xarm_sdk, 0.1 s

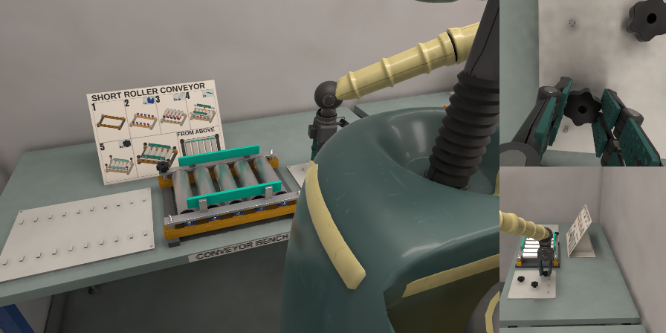R 665 -222 43, 0 0 -100, -97 22 0, 36. Base. Camera -157 282 659, 79 -24 -56, -31 -95 -2
arm.set_servo_cartesian([664.9, -222.0, 43.4, -179.9, 0.3, -103.0])
arm.set_gripper_position(271)
base.move(0.0, 0.0, 0.0)

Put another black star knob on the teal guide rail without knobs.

arm.set_servo_cartesian([664.0, -219.2, 93.7, -180.0, 0.1, -97.7])
arm.set_gripper_position(196)
